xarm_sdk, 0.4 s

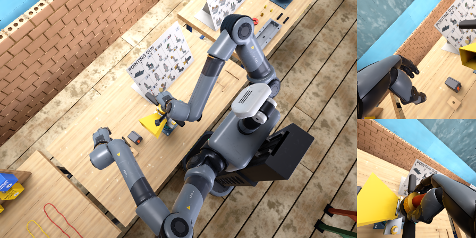R 393 95 319, 0 0 -100, 93 -38 0, 48, tips 16 14 124, 26 77 125, 6 79 125, -13 42 57. L 471 370 333, 0 -1 -100, -94 34 0, 53, tips 16 -12 124, 27 -81 125, 6 -81 125, -13 -40 66. Base. Camera 111 330 1302, 18 -23 -96, -77 -63 0
right.set_servo_cartesian([392.8, 94.9, 319.0, 179.9, -0.3, 67.8])
right.set_gripper_position(426)
right.move_thumb(16.0, 13.6, 123.7)
right.move_index(26.3, 77.4, 124.8)
right.move_middle(5.6, 79.1, 125.0)
right.move_ring(-13.4, 41.8, 57.3)
left.set_servo_cartesian([471.2, 369.7, 333.3, -179.9, -0.4, -110.0])
left.set_gripper_position(468)
left.move_thumb(16.2, -11.9, 123.9)
left.move_index(26.7, -81.0, 124.7)
left.move_middle(5.6, -81.4, 125.1)
left.move_ring(-13.1, -40.4, 66.5)
base.move(0.0, 0.0, 0.0)

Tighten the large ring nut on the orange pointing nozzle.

right.set_servo_cartesian([392.2, 94.4, 319.4, 180.0, -0.3, 62.6])
right.set_gripper_position(296)
right.move_thumb(17.8, 33.0, 121.0)
right.move_index(25.4, 68.1, 123.6)
right.move_middle(5.6, 68.4, 122.6)
right.move_ring(-13.2, 41.3, 57.5)
left.set_servo_cartesian([471.0, 368.9, 333.6, -179.9, -0.4, -110.1])
left.set_gripper_position(471)
left.move_thumb(16.3, -11.4, 123.9)
left.move_index(27.0, -80.6, 124.8)
left.move_middle(5.6, -81.5, 125.1)
left.move_ring(-13.2, -40.4, 65.9)
